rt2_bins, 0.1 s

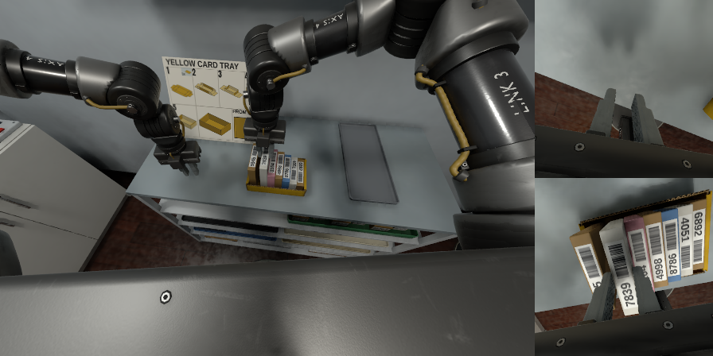R 488 -16 143, 0 0 -100, -17 -99 0, 24. L 462 232 97, 0 0 -100, 3 -100 0, 22. Base. Head -3 58. Camera 119 -3 587, 53 -3 -85, -5 -100 0

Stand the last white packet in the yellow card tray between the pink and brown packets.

0 128 127 126 128 128 128 212 128 128 128 128 128 128 205 128 128 128 128 128
